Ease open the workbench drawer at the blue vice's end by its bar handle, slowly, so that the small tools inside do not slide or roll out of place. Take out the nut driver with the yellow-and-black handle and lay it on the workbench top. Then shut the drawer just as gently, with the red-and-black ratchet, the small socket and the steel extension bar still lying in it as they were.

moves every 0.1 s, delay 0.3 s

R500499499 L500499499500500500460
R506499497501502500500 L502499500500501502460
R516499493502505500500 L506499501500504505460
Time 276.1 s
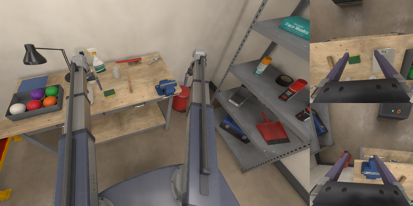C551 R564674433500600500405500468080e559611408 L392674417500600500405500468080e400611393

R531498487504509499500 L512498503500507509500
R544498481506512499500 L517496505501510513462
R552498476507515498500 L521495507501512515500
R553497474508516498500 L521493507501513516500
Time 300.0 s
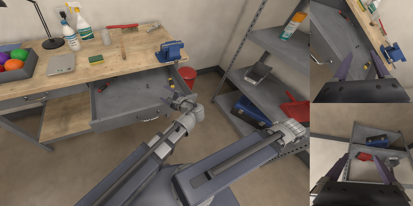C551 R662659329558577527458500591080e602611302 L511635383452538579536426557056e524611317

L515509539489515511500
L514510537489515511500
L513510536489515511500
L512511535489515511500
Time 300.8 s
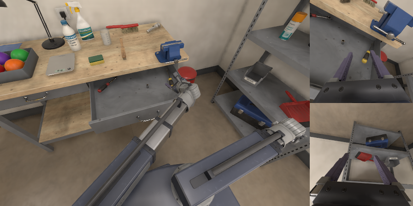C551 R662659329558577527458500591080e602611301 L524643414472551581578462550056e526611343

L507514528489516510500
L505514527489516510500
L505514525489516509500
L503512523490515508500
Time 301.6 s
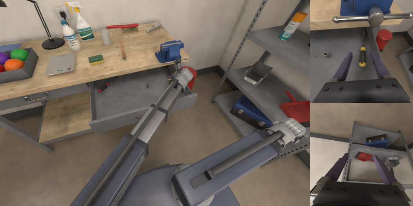C551 R662659329558577527458500591080e602611301 L529653435488567573597494522056e523611368

hold
hold
R499499500 L498499500
R499503500e501504500 L499504500e500504500
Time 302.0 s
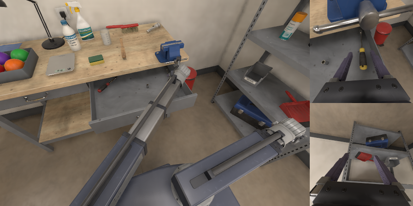C551 R662659329558577527458500591080e602611301 L529655438490570570599500513056e523611372

R499511500e500512500 L499511500e500512500
R499520500e501520500 L499521500e500520501
R499527500e503525501 L499528500e500525502
R499530500e504526502 L499531500e500526503
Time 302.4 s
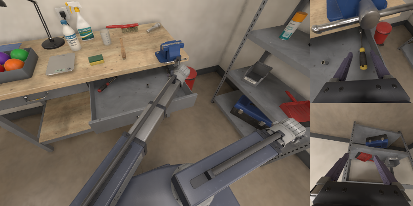C551 R662659329558577527458500591080e602610301 L529655438491571570599500513056e523610372

R500529500e504525501 L499529500e500525502
R500528500e502525501 L499528500e500525501
R499526500e501525500 L499526500e500525500
R499521500e497525499 L499521500e501525497
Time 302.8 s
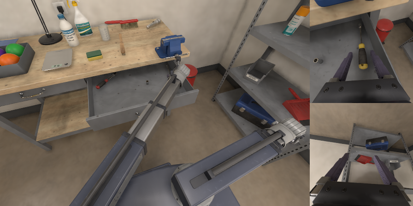C551 R662660329557578526458500591080e603611302 L529656438491572569599500513056e523611373

R499513500e497517498 L499513500e501517497
hold
R499498500
hold
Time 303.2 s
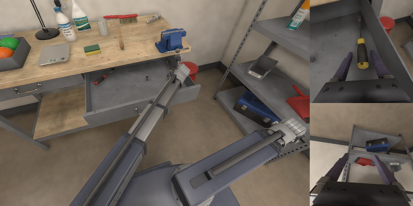C551 R662659329558577527458500591080e602611301 L529655438491571570599500513056e523611372

hold
L500499500500500500466
hold
hold
hold
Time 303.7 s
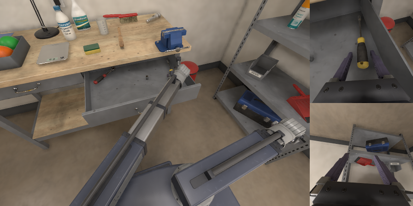C551 R662659329558577527458500591080e602611302 L529655438491571570599500513056e523611372

hold
hold
hold
hold
